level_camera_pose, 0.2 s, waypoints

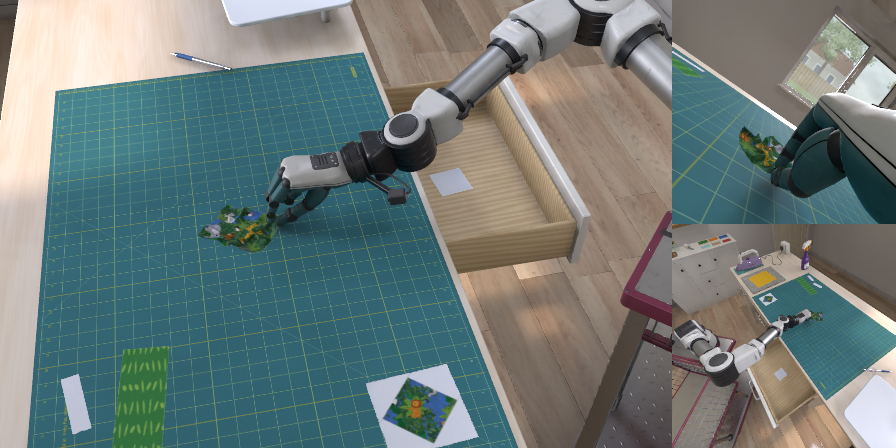R -108 896 903, -57 82 -11, -80 -58 -16, 0, tips 15 40 124, 16 54 125, 6 43 66, -10 42 59. Camera 1832, -1 71 70, 100 2 0
R473724476443582489420442484000t500500500i500500500m500500500r500500500

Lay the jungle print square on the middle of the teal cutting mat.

R473724476444582489420443484001t500496501i499504501m500501507r500498507
